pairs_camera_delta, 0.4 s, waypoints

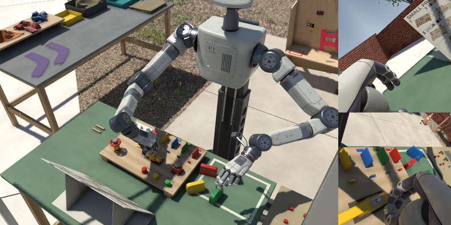R -92 174 1405, 3 76 65, 100 -5 2, 14, tips 15 32 124, 24 62 125, 6 60 125, -10 42 56, -22 42 51. L 213 284 1203, -35 88 32, 66 -1 75, 41, tips 15 -19 124, 24 -75 126, 7 -74 125, -10 -40 66, -22 -39 60. Base. Camera 2013, -3 -76 -65

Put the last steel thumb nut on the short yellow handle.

R: position x=+16 y=-10 z=+18 rotation rx=-0.1 ry=-16.4 rz=-14.4 grip=-14 thumb thumb_x=+1 thumb_y=+10 thumb_z=-3 index index_x=-1 index_y=-5 index_z=-1 middle middle_x=+0 middle_y=-5 middle_z=-2 ring ring_x=+0 ring_y=+0 ring_z=+1 little little_x=+0 little_y=+0 little_z=+1 | L: position x=+0 y=+0 z=+0 thumb thumb_x=+0 thumb_y=+0 thumb_z=+0 ring ring_x=+0 ring_y=+0 ring_z=+0 little little_x=+0 little_y=+0 little_z=+0 | base forward=+0 left=+0 turn_left=+0.0
